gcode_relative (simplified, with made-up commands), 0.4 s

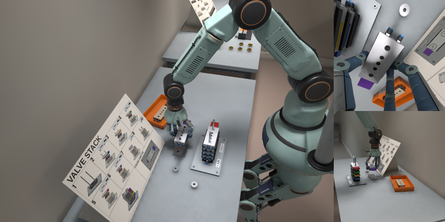R 435 155 89, -1 0 -100, 100 0 -1, 33, tips 0 -58 146, 6 6 146, -5 5 146. Base. Camera 208 827 887, 27 -68 -68, -95 -31 -6

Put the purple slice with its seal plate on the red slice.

G91 G1 X-55.3 Y0.1 Z76.2 A0.1 B1.7 C0.1 S34.2
M100 (middle) -1.0 -0.2 1.0
